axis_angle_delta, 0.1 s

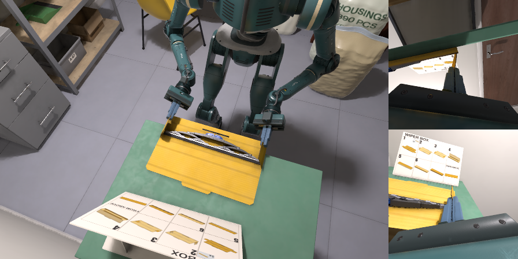R 457 -188 54, 100 0 0, 0 -91 42, 1. L 455 189 51, 100 0 0, 0 91 42, 1. Base. Camera 906 110 871, -45 -20 -87, -34 94 -4

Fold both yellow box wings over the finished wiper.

right position: 0.0 0.3 -0.2; rotation: -1.00 0.03 0.01 7.9; gripper: 0.0
left position: 0.0 -0.1 -0.1; rotation: 1.00 0.01 0.00 8.2; gripper: 0.1
base: 0.0 0.0 0.0
